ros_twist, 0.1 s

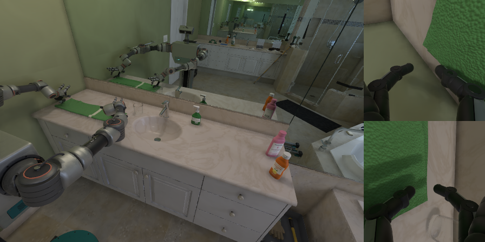R 829 109 55, 70 42 -57, 60 9 80, 29, tips 0 -24 145, 23 102 130, 0 22 147, -23 103 129. L 813 652 63, 70 43 -57, -59 -11 -80, 34, tips 0 27 145, 23 -102 129, 0 -25 147, -23 -102 129. Base. Camera -76 -743 795, 78 25 -57, 35 -93 7

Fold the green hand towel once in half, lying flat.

right_twist: {linear: {x: -0.054, y: -0.006, z: 0.118}, angular: {x: 0.00, y: 0.00, z: 0.00}}
right_gripper: {position: 0.028}
right_thumb: {thumb_x: 0.000, thumb_y: 0.000, thumb_z: 0.000}
right_index: {index_x: 0.000, index_y: 0.000, index_z: 0.000}
right_middle: {middle_x: 0.000, middle_y: 0.000, middle_z: 0.000}
right_ring: {ring_x: 0.000, ring_y: 0.000, ring_z: 0.000}
left_twist: {linear: {x: -0.040, y: -0.006, z: 0.126}, angular: {x: 0.00, y: 0.00, z: 0.00}}
left_gripper: {position: 0.034}
left_thumb: {thumb_x: 0.000, thumb_y: 0.000, thumb_z: 0.000}
left_index: {index_x: 0.000, index_y: 0.000, index_z: 0.000}
left_middle: {middle_x: 0.000, middle_y: 0.000, middle_z: 0.000}
left_ring: {ring_x: 0.000, ring_y: 0.000, ring_z: 0.000}
cmd_vel: {linear: {x: 0.000, y: 0.000}, angular: {z: 0.00}}
